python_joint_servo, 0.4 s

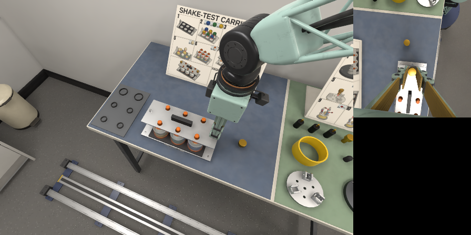R joints 27 33 102 0 45 155, 702 -349 117, 0 0 -100, 3 100 0, 28. Torso joints 59. Base. Camera 713 -27 680, 20 -47 -86, -92 -39 0
arm.servo_j([0.477, 0.573, 1.776, -0.005, 0.791, 2.698])
arm.gripper.move(0.028)
torso.move(0.059)
base.move(0.000, 0.000, 0.000)

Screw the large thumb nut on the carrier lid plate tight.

arm.servo_j([0.477, 0.573, 1.775, -0.006, 0.792, 2.697])
arm.gripper.move(0.044)
